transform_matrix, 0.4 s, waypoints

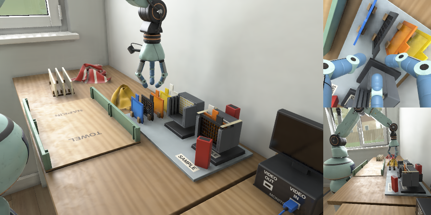R 537 -83 160, 0 0 -100, 98 -20 0, 30, tips 0 -27 146, 19 11 146, -19 11 146. Base. Camera -48 -741 462, 63 65 -41, 72 -69 2
matrix: 0.201 0.980 -0.003 0.537 0.980 -0.201 -0.003 -0.083 -0.004 -0.003 -1.000 0.160; gripper: 0.030; thumb: 0.000 -0.027 0.146; index: 0.019 0.011 0.146; middle: -0.019 0.011 0.146
base: 0.000 0.000 0.000

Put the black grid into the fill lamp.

matrix: 0.201 0.980 0.001 0.538 0.980 -0.201 0.004 -0.084 0.005 0.000 -1.000 0.120; gripper: 0.034; thumb: 0.000 -0.025 0.147; index: 0.021 0.013 0.147; middle: -0.021 0.013 0.147
